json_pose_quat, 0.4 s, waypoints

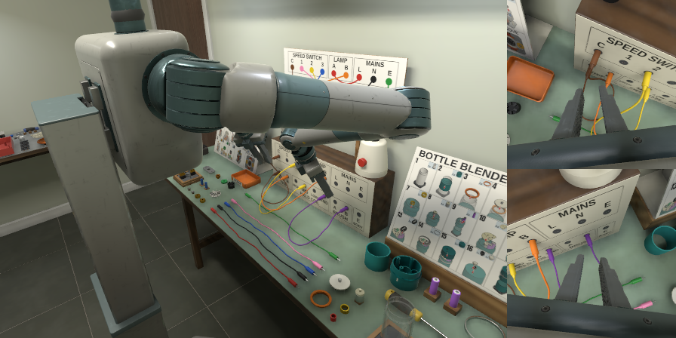R 564 -88 1007, 47 -10 -88, -46 -87 -15, 27. L 569 270 995, 49 3 -87, 45 -86 22, 27. Camera -159 -741 1592, 49 74 -45, 81 -58 -7
{"right": {"position": [0.564, -0.088, 1.007], "rotation": [0.014, -0.935, 0.252, -0.249], "gripper": 0.027}, "left": {"position": [0.569, 0.270, 0.995], "rotation": [0.051, 0.932, 0.257, 0.250], "gripper": 0.027}}

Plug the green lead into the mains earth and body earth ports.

{"right": {"position": [0.518, -0.166, 0.989], "rotation": [-0.064, -0.871, 0.428, -0.233]}, "left": {"position": [0.515, 0.319, 0.988], "rotation": [-0.040, 0.871, 0.429, 0.235]}}
